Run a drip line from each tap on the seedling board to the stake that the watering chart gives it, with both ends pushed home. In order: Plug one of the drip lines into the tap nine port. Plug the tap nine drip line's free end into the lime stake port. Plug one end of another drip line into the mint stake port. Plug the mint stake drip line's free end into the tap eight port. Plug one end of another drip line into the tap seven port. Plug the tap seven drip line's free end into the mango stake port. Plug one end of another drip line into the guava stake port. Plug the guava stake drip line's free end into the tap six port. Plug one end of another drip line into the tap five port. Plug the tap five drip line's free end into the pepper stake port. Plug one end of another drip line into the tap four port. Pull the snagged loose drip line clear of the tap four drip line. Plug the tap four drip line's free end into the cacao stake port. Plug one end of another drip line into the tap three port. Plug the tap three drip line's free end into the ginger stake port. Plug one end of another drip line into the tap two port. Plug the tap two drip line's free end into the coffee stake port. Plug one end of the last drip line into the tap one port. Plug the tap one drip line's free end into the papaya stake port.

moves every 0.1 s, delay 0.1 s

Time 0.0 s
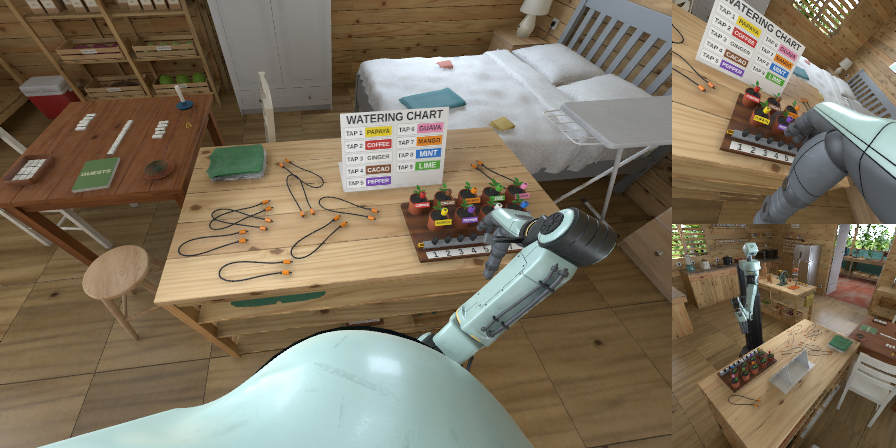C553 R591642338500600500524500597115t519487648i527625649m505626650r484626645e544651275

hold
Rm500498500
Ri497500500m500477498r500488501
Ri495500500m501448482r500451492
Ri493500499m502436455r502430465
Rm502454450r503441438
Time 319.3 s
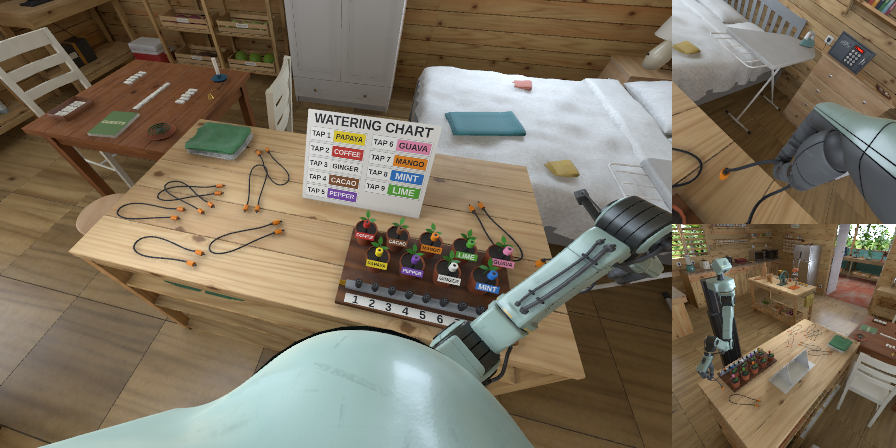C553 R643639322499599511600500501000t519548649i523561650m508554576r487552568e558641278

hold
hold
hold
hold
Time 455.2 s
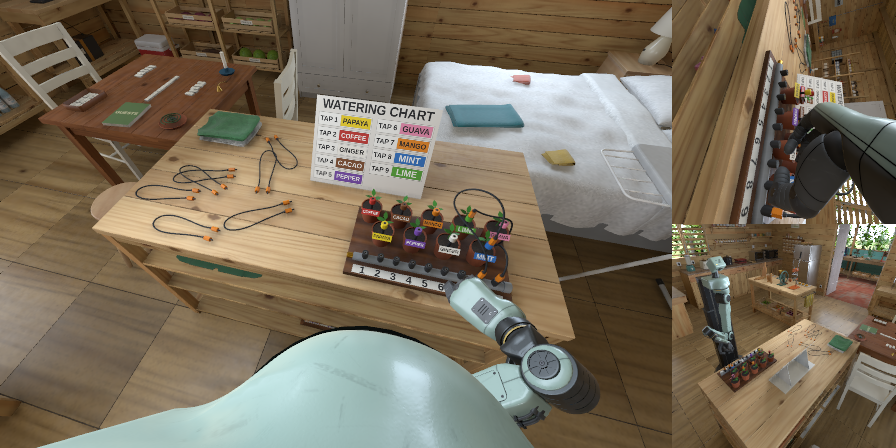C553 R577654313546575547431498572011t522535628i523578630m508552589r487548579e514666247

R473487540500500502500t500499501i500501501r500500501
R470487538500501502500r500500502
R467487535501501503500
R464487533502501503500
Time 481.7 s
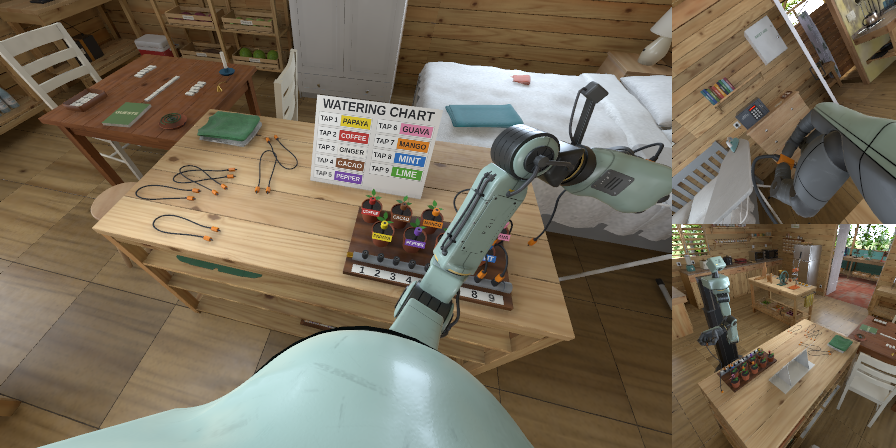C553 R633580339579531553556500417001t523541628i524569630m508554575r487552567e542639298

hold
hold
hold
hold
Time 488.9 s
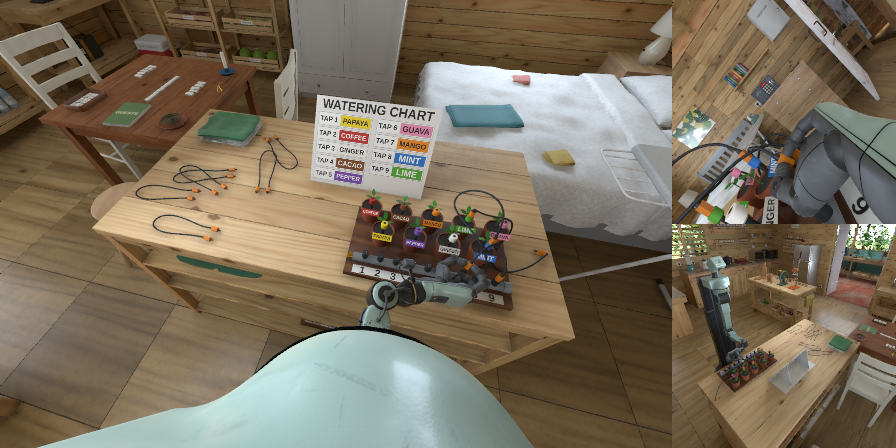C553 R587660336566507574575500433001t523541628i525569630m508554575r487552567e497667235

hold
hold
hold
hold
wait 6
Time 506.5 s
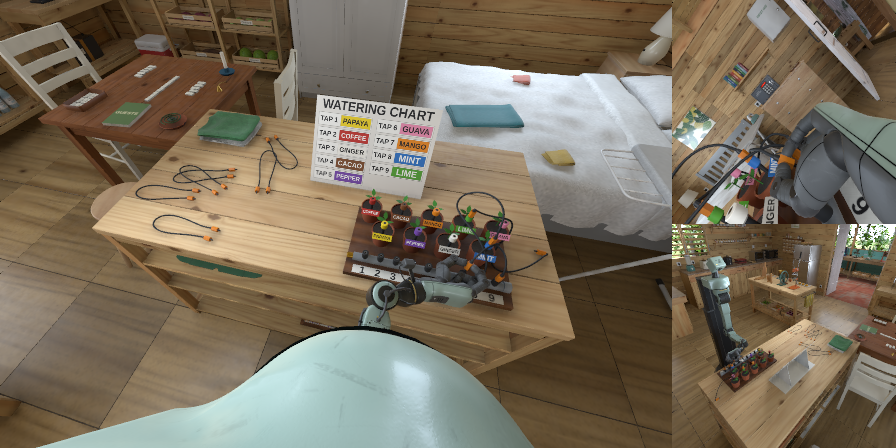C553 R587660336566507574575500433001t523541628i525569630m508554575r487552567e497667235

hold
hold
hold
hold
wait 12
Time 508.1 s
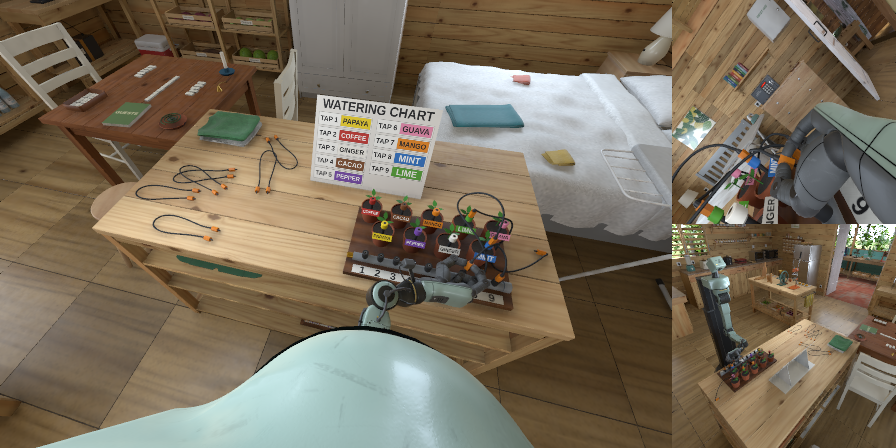C553 R587660336566507574575500433001t522541628i524569630m508554575r487552567e497667235

hold
hold
hold
hold
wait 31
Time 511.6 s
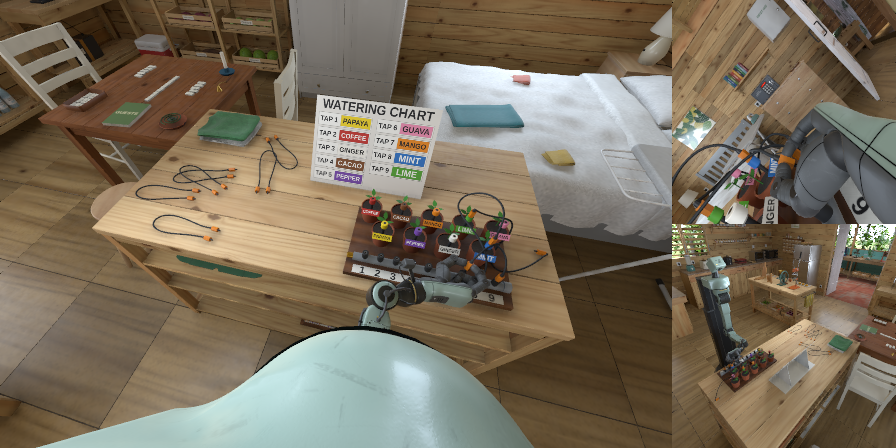C553 R587660336566507574575500433001t522541628i524569630m508554575r487552567e497667235

hold
hold
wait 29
Rt502506498i501494497m500500501
R500501500t502509497i502491495
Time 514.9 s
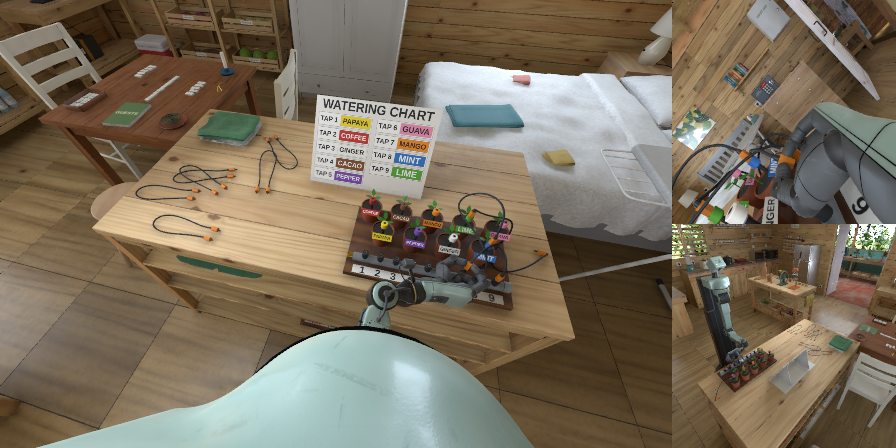C553 R587660336566507574575500433001t522541628i524569630m508554575r487552567e497667235

R501502501
R501503502t501510496i502490495
R501503502
R501503502t501509496
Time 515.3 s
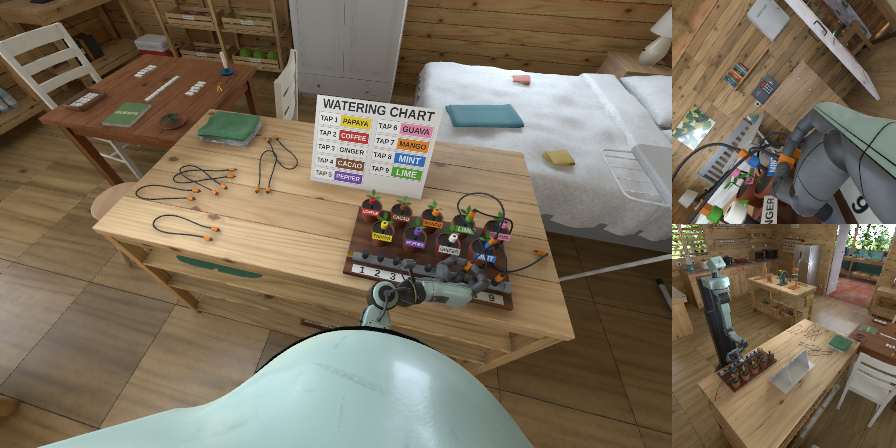C553 R588661337566507574575500433001t523542628i525569630m508554576r487552567e497667235

R501503502
R501504501
R501504501
R500504500
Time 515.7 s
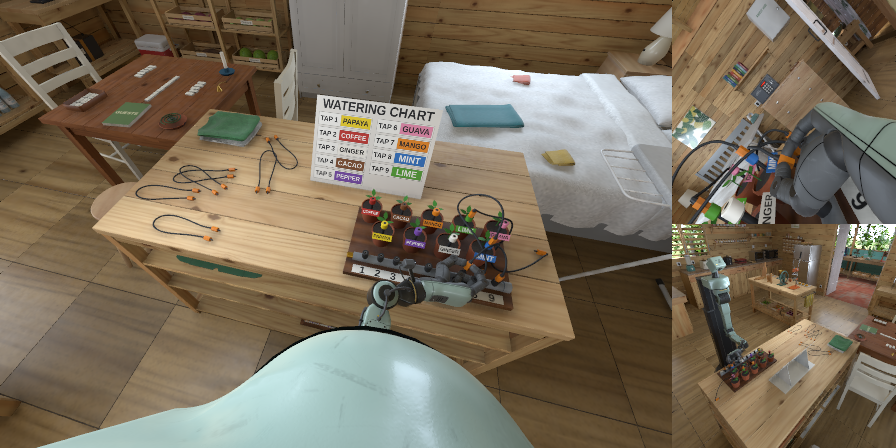C553 R588663337566507574575500433001t523542628i525569630m508554576r487552567e497667236

R500503500
hold
hold
hold
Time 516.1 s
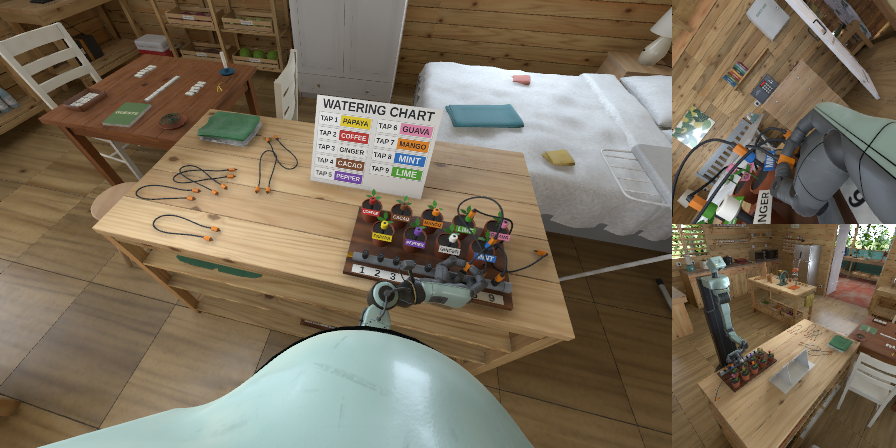C553 R588664337566507574575499433001t523542628i525569630m508554576r487552567e497667236

hold
hold
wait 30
R500501500i501492496
Rt501508497
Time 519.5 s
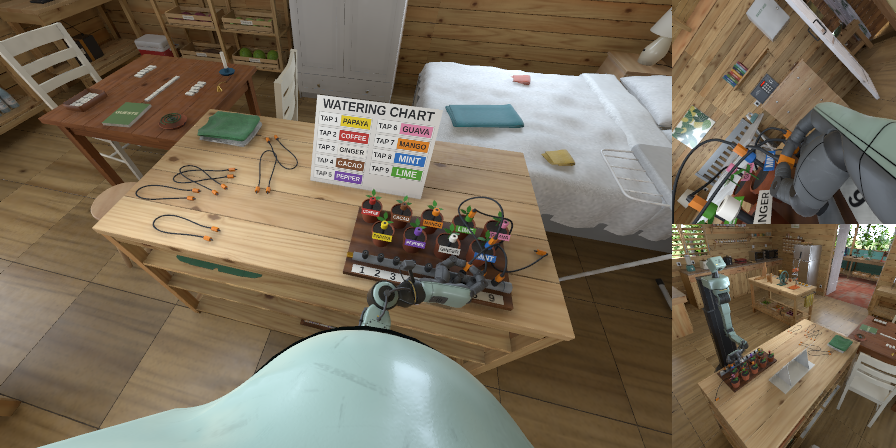C553 R588664337566507574575500433001t523542628i525569630m508554576r487552567e497667236

R500502501t501507497i501493497
R500502501i501494497
R500502500t501506498
R501502500i501495498
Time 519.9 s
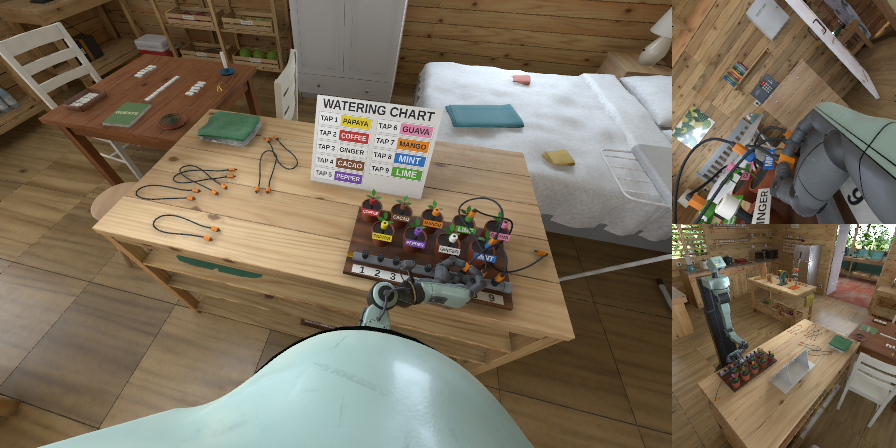C553 R588664338566507574575500433000t523542628i524568630m508554576r487552567e498667236

R501502500t501505498
Rt500506498
R500502501t500507497i501494497
R500502500498500501500t500508496i501492496
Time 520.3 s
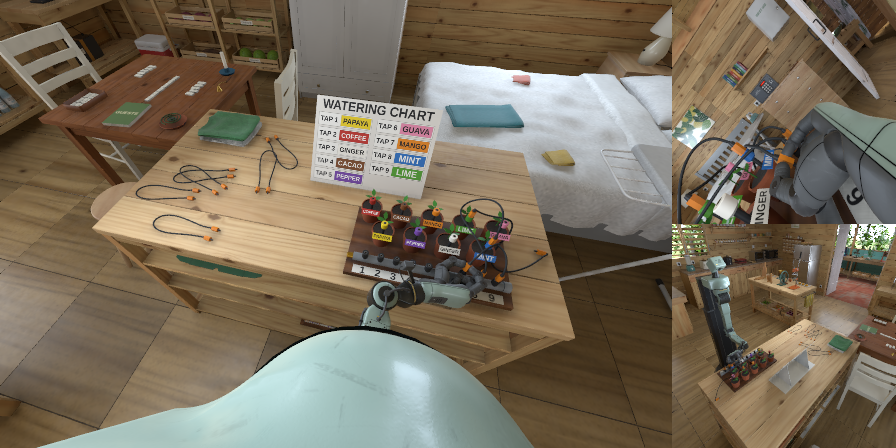C553 R588665338566507574575500433001t524542629i525568630m508554576r487552567e498667236

R500502499497500502500t500509496
R499502498497500503500t501510495i502490495
R498502498497500503500t500511495
R500500500500500500500
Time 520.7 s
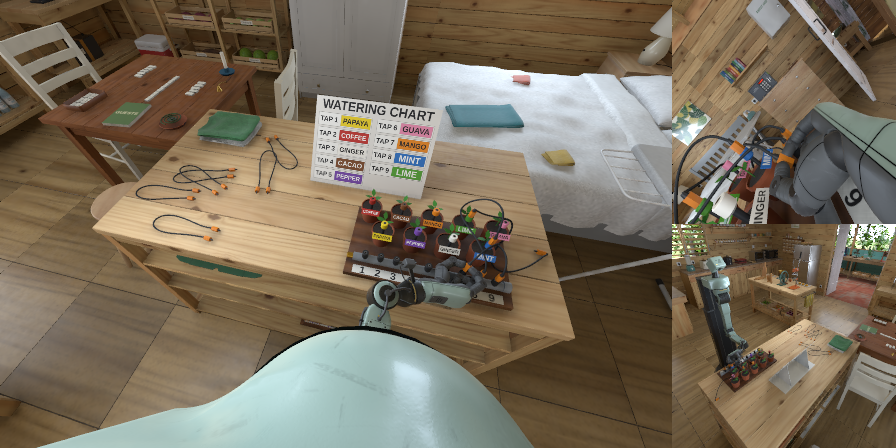C553 R588665337566512574575499433000t524542628i525568630m508554576r487552567e497667236

R501501501500500500500
hold
hold
hold
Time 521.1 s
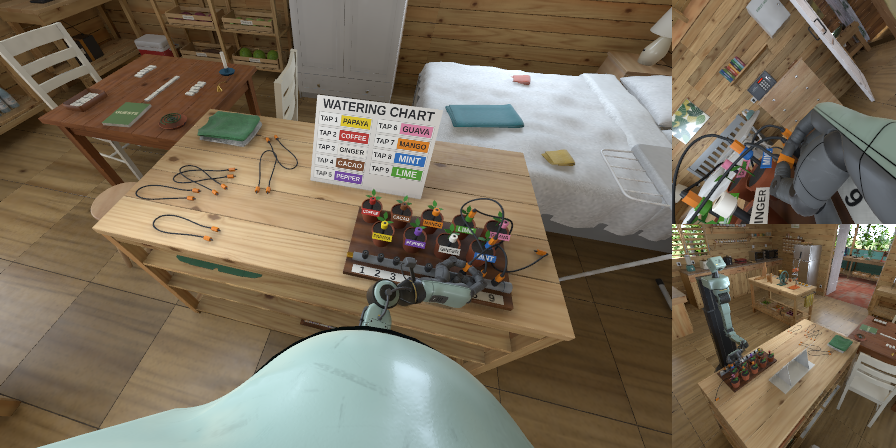C553 R588665337566513574575500433000t524542628i525568630m508554576r487552567e498667236

hold
hold
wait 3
R500501500499500501500t500509496i501492496m500500499
Rt500508497i501493497
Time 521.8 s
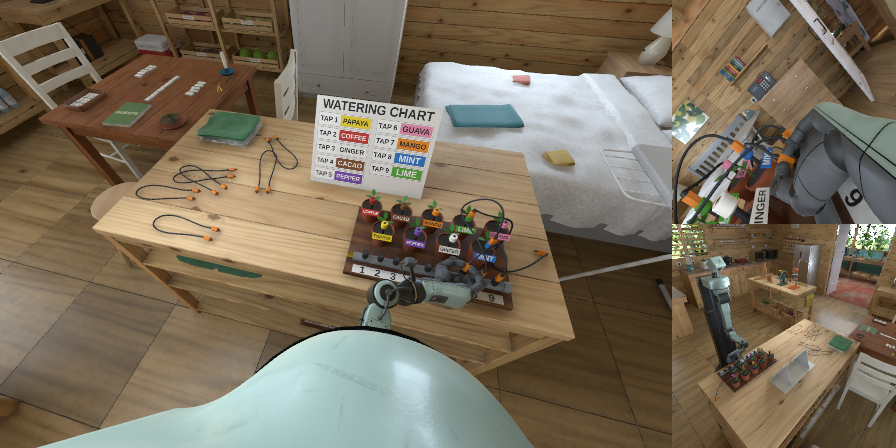C553 R588665338566513574575500433000t524542628i525568630m508554576r487552567e498667236

Rt500507497
Rt500506497i501494497
R499501499499500501500
hold
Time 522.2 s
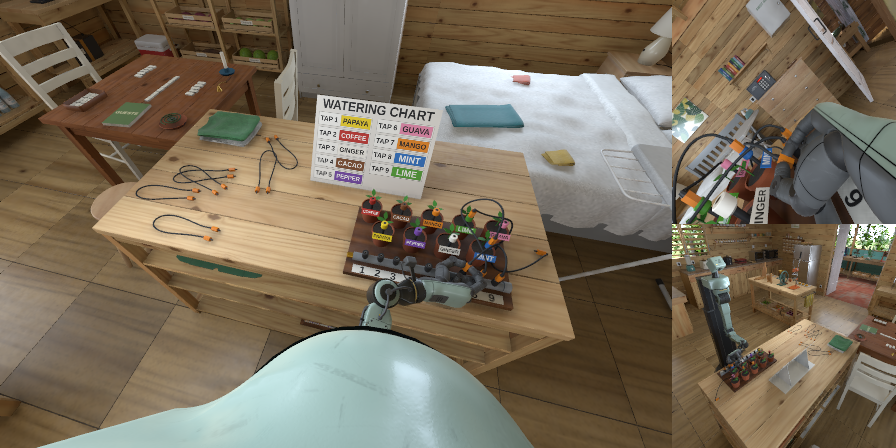C553 R588665337566515574574500433000t524542629i524568630m508554575r487552567e498667236

R499501499498500501500i501495497
R499501498498500501500
R499502497498500501500t499505498
R498502497498500502500
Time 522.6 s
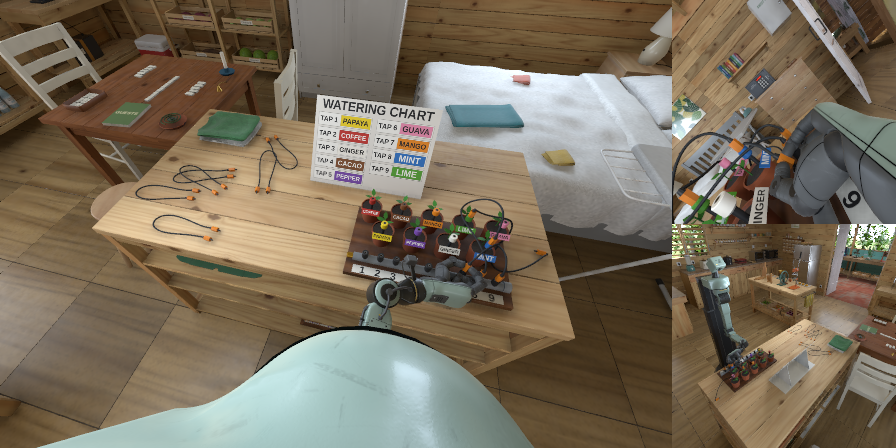C553 R588665337566518573575499433001t524542629i524569630m508554575r487552567e498667236

Ri501495498
R499499498499500501500t500504498i501497499
R499499498498500501500t500504498
R499500497498500501500t500503499i500498499m500500501
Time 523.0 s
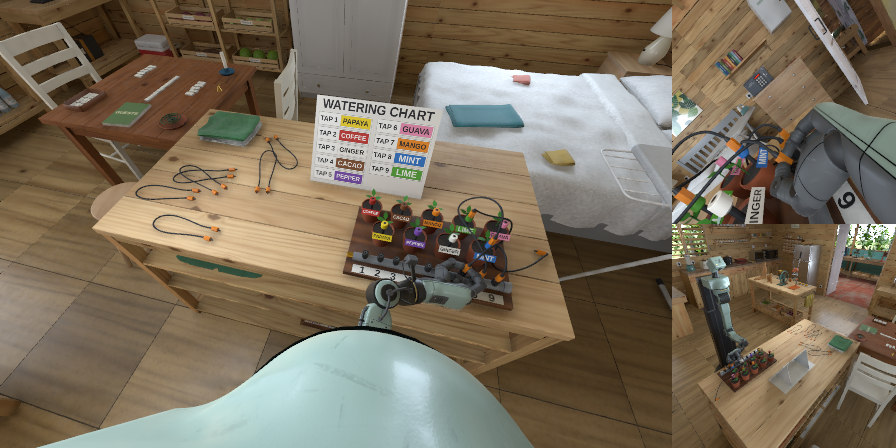C553 R587665336565521573575499433000t523542629i525568630m508554575r487552567e497667235

R499500498499500501500t500502499i500499499m500499502r500499502
R499500498499500501500t499502499m500499504r500499503
Ri500498499r500499503
Ri500497499m500500503
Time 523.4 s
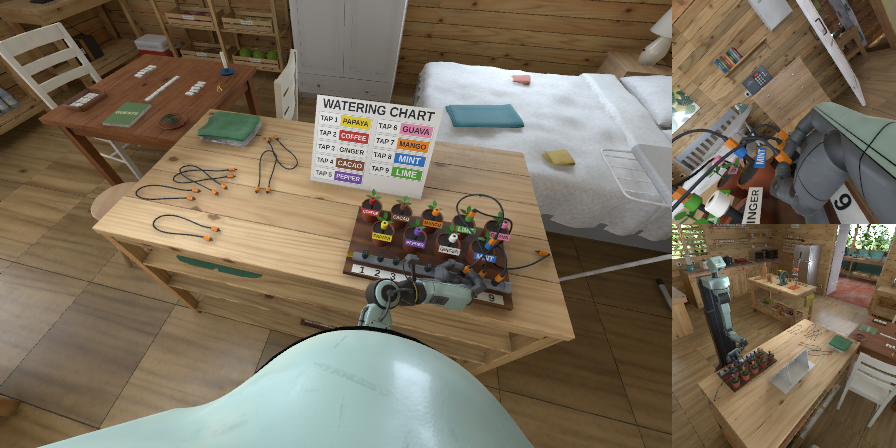C553 R587666335565524572575499433000t523542628i525569630m508553578r487551570e497667235

hold
hold
R500500500
hold
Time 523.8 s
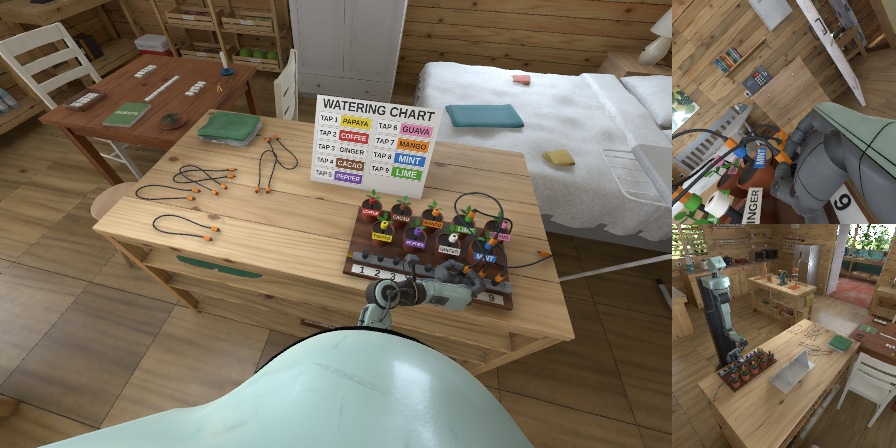C553 R587666335565524572575499433000t523542628i524568631m508553580r487551571e497667235

hold
hold
hold
hold
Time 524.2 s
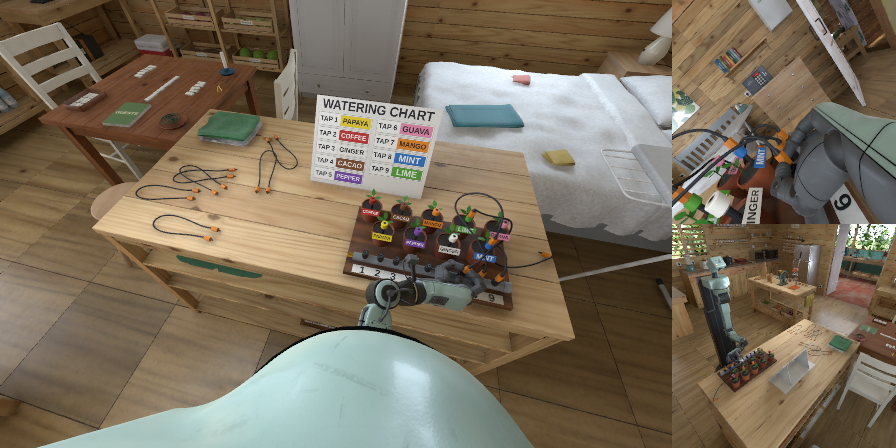C553 R587666335565524572575499433000t523542628i524568631m508553580r487551571e497667235

hold
Rt500503499i501496498m500500501r500499501
Rt500507498i501493497
R500499500t501510496i502490495m500500499r500500499
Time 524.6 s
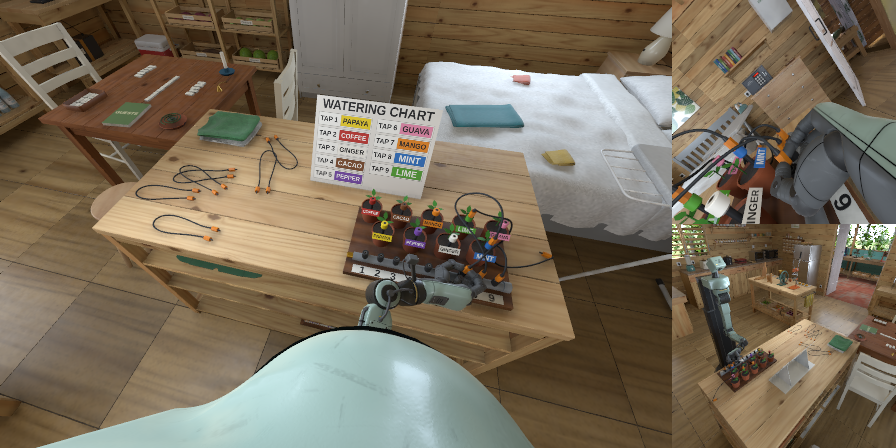C553 R587666335565524572575499433000t523542628i525568630m508553581r487550571e497667235

Rm500500497r500501498
Rt501510495i502489494r500501497
R501499500m500501497r500501498
Rr500501498
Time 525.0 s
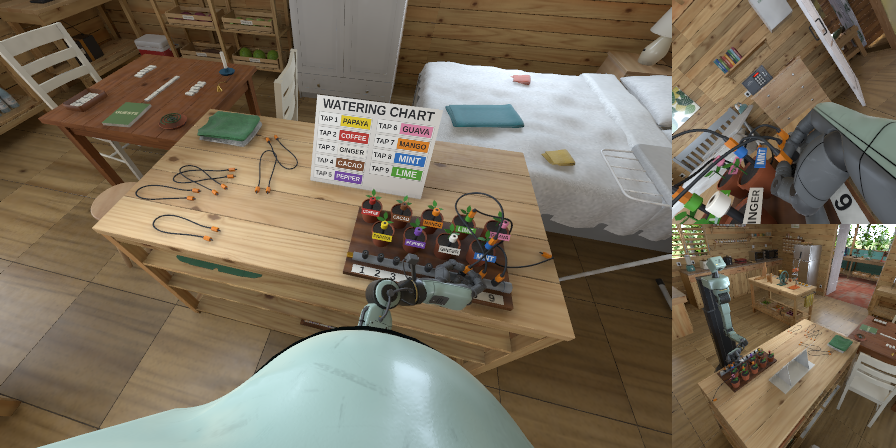C553 R587665335565524572575499433000t523544628i525567631m509553578r487551569e497667235

R501499500
hold
hold
hold
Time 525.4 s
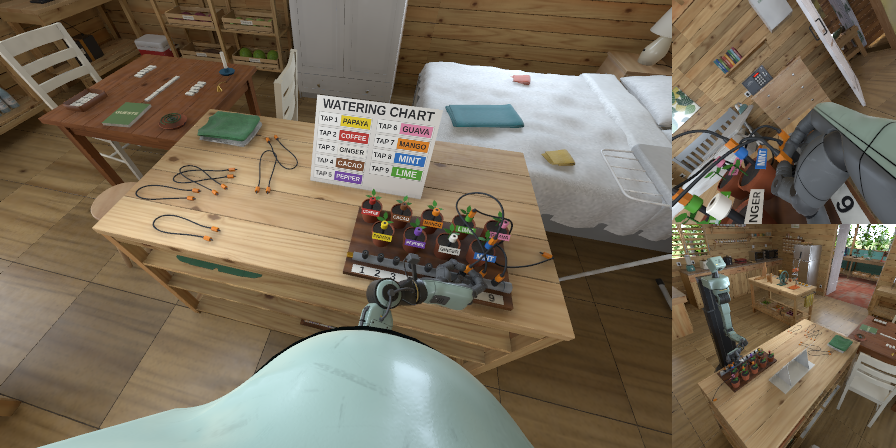C553 R587665335565523572575499433000t523544628i525567631m509554577r487552568e497667235

hold
hold
hold
hold
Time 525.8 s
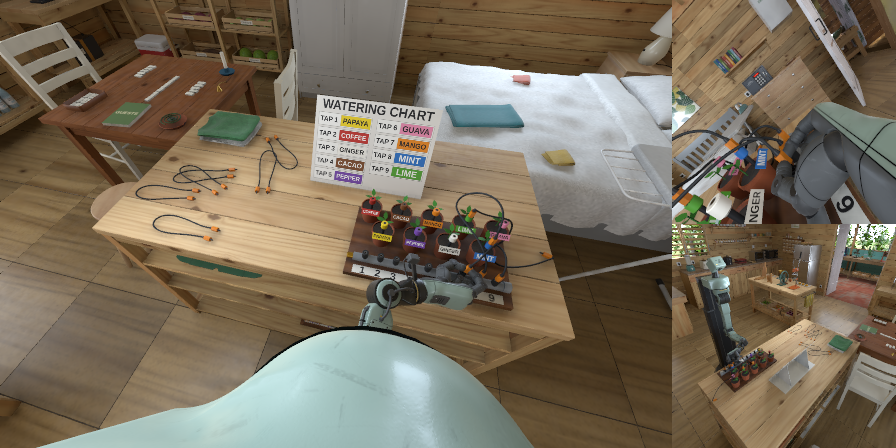C553 R587665335565523572575499433000t523544628i525567631m509554577r487552568e497667235

hold
hold
hold
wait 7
Rt501509497m500500499
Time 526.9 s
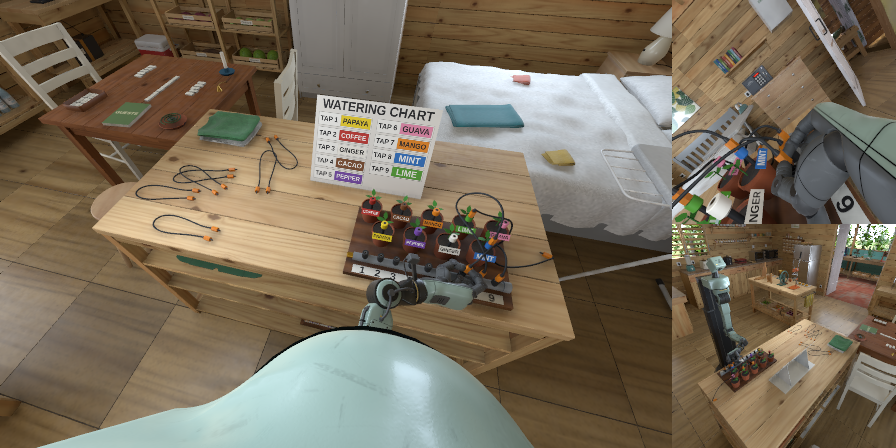C553 R587665335565524572575499433000t523544628i525567631m509554577r487552568e497667235

hold
hold
hold
hold
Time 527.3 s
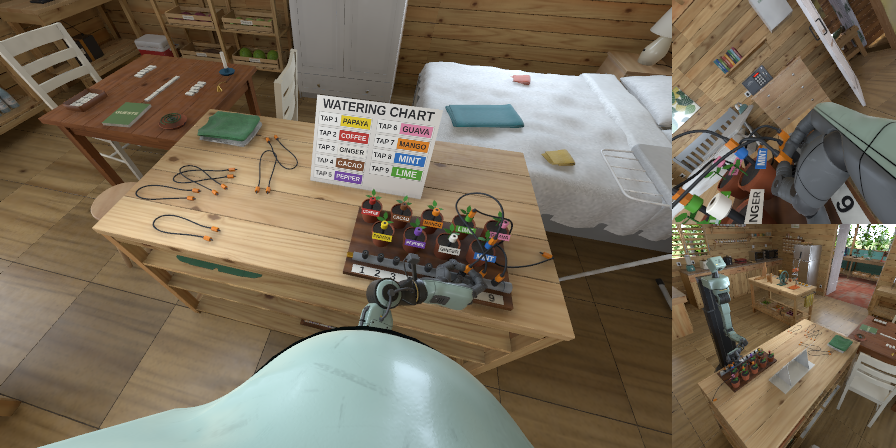C553 R587665335565524572575499433000t522544628i525567631m509554576r487552568e497667235

hold
hold
hold
hold
hold
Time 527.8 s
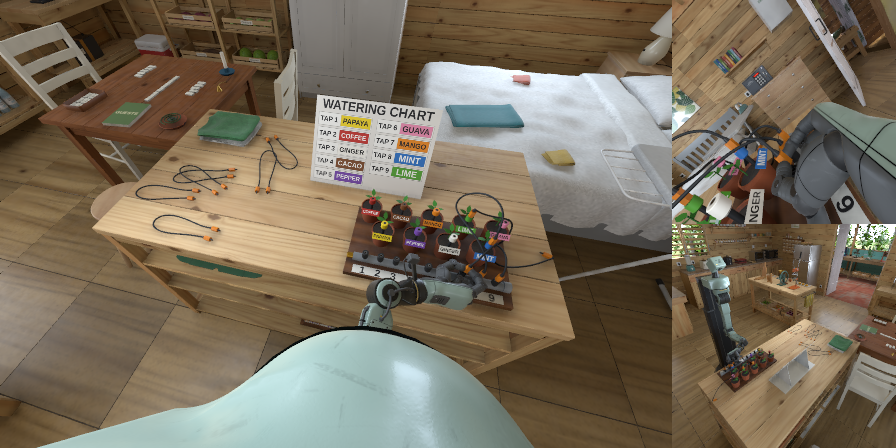C553 R587665335565524572575499433000t522544628i525567631m509554576r487552568e497667235

hold
hold
hold
hold
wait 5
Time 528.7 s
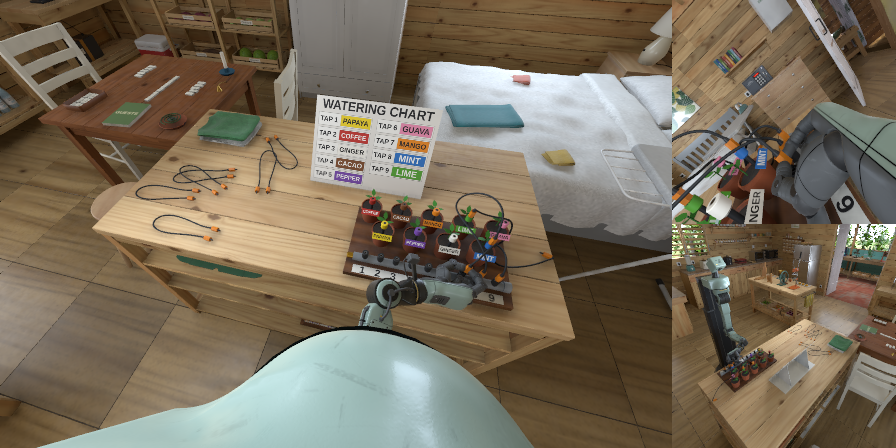C553 R587665335565524572575499433000t522544628i524567631m509554576r487552568e497667235

hold
R499500501501500498500
R499499501502500497500
R499499501503500496500
R499500501502499496500
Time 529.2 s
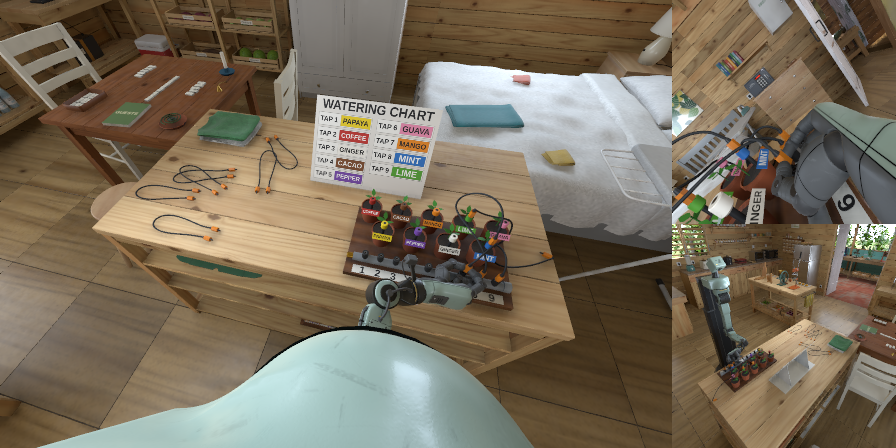C553 R587665336566520573575498433000t522544628i525567631m509554576r487552568e497667235

R499501501502499497500
R499501500502500498500
hold
hold
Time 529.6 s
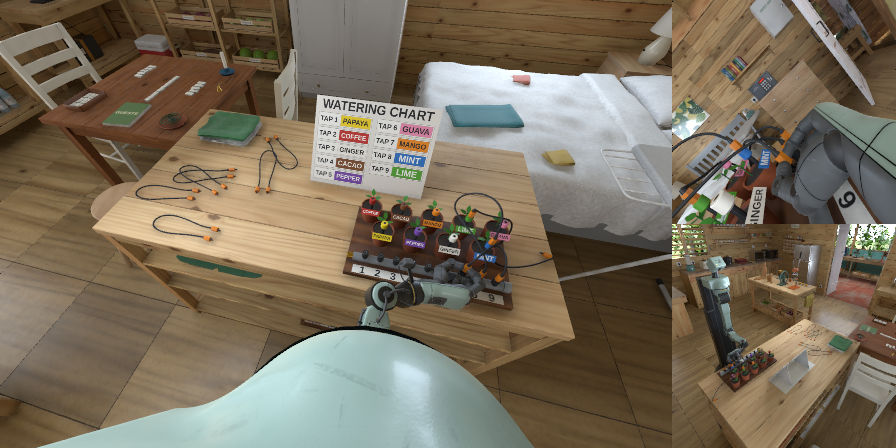C553 R587665336566515574575497434000t522544628i525567631m509554576r487552568e497667234

R500501499
hold
R500501499
R500502500
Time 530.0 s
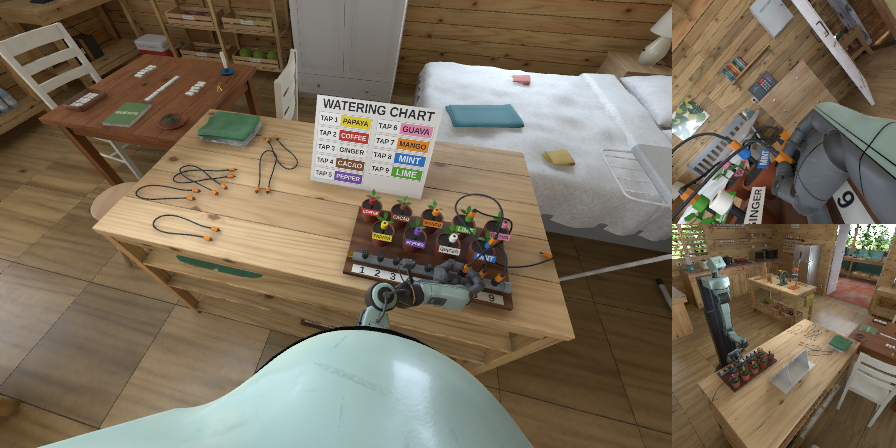C553 R587665336566515574575497434000t522543628i525567631m509554576r487552568e497667234

hold
R501502500
hold
R500502500t502510496i503488493
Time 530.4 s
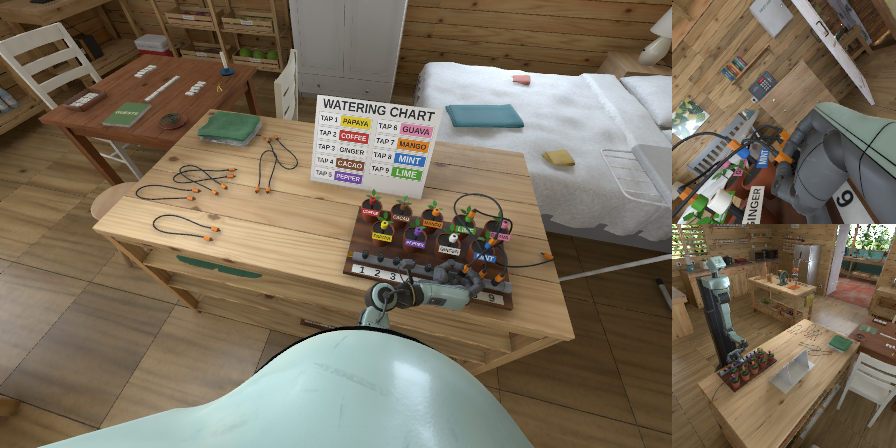C553 R587666336566515574575497434000t523543628i525567631m509554576r487552568e497667234

R500503500t502512494i503486491
Rt502515493i503484489
R501502500t502517492i502483489
Rt502519491i503481487
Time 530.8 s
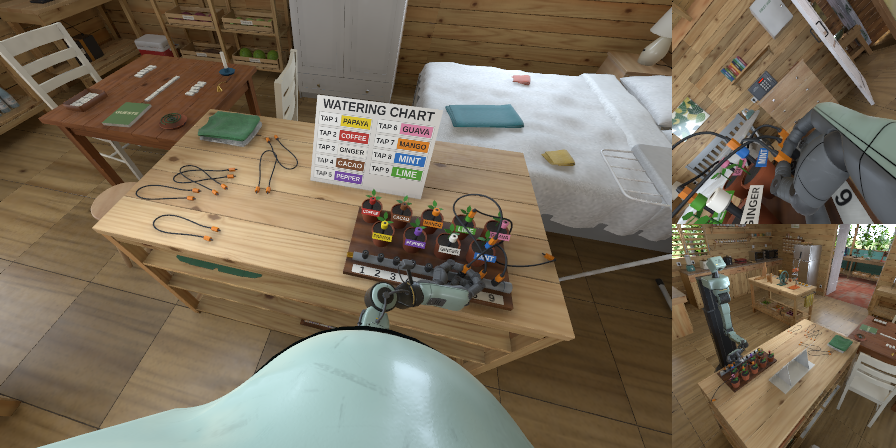C553 R587666336566515574575497434000t523543628i525567630m509554576r487552568e497667234

R500503500t502520490i504480486
R499504500
hold
R500505500i504480486
